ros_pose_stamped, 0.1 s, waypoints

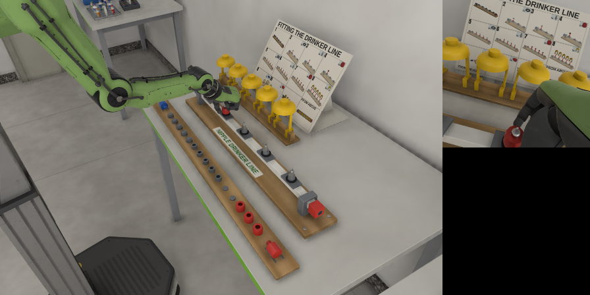R 588 -94 100, 11 32 -94, 95 -32 0, 19, tips 15 23 124, 15 71 125, 7 43 74, -10 41 66. Base. Camera -48 -939 786, 45 63 -63, 78 -62 -7
pose: {position: {x: 0.5884, y: -0.0940, z: 0.0996}, orientation: {x: -0.801, y: -0.574, z: -0.140, w: 0.100}}
gripper: {position: 0.0193}
thumb: {thumb_x: 0.0150, thumb_y: 0.0228, thumb_z: 0.1245}
index: {index_x: 0.0151, index_y: 0.0709, index_z: 0.1254}
middle: {middle_x: 0.0065, middle_y: 0.0433, middle_z: 0.0738}
ring: {ring_x: -0.0099, ring_y: 0.0405, ring_z: 0.0659}
base: {forward: 0.0000, left: 0.0000, turn_left: 0.000}

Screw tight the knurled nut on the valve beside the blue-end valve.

pose: {position: {x: 0.5891, y: -0.0935, z: 0.0998}, orientation: {x: -0.756, y: -0.646, z: -0.079, w: 0.070}}
gripper: {position: 0.0200}
thumb: {thumb_x: 0.0152, thumb_y: 0.0229, thumb_z: 0.1245}
index: {index_x: 0.0150, index_y: 0.0707, index_z: 0.1254}
middle: {middle_x: 0.0065, middle_y: 0.0434, middle_z: 0.0740}
ring: {ring_x: -0.0099, ring_y: 0.0409, ring_z: 0.0650}
